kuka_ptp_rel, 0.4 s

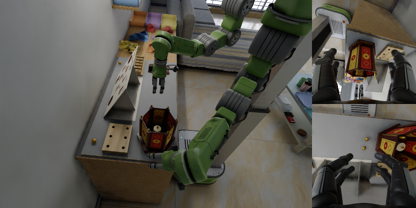R joints -36 -10 81 41 123 145 65, 439 63 1044, 1 1 -100, -7 100 1, 50, tips 18 -33 146, 18 33 147, -18 33 147, -18 -33 147. L joints 53 -9 78 30 135 160 -102, 383 435 1006, 11 -48 -87, 97 23 0, 126, tips 18 74 147, 18 -74 147, -18 -74 147, -18 74 147. Torso joints 816. Base. Camera 475 736 1645, -4 -68 -74, -100 -3 8

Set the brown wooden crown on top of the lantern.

R: PTP_REL {A1 10.05, A2 -13.72, A3 5.41, A4 8.04, A5 0.08, A6 -0.41, A7 -14.07}
R: GRIP(50.3)
L: PTP_REL {A1 -0.04, A2 -0.07, A3 1.40, A4 -1.08, A5 -0.66, A6 0.78, A7 -0.55}
SET_torso({t1 -5.5})
